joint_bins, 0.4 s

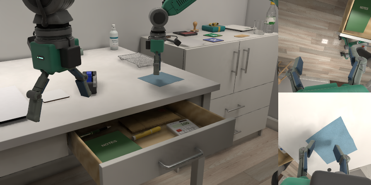R joints 120 8 31 78 -38 -53 11, 594 -169 167, -1 2 -100, 41 -91 -2, 54. L joints 155 15 -21 105 -5 -47 -22, 443 496 288, 0 0 -100, 0 -100 0, 116. Torso joints 240. Base. Camera 37 858 524, 50 -79 -37, -85 -53 0

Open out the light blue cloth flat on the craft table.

140 106 115 134 154 138 229 81 128 128 128 128 128 128 128 255 128 128 128 128
